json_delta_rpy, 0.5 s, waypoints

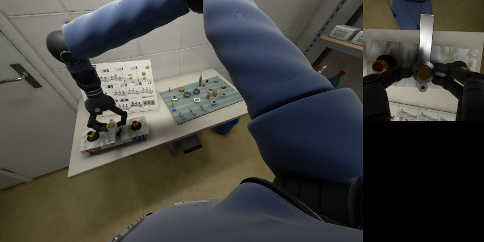R 587 200 98, -18 2 -98, -7 100 3, 40, tips 0 -33 159, 15 30 160, -15 29 160. Base. Camera 131 -23 592, 62 -18 -77, -28 -96 0

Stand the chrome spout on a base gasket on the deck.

{"arm": {"position": {"x": -0.9, "y": -0.2, "z": -8.2}, "rotation": {"roll": 0.0, "pitch": 0.1, "yaw": 0.0}, "grip": 0.17, "thumb": {"thumb_x": 0.0, "thumb_y": 12.3, "thumb_z": -4.4}, "index": {"index_x": 0.0, "index_y": -13.8, "index_z": -6.6}, "middle": {"middle_x": 0.0, "middle_y": -9.5, "middle_z": -3.7}}}
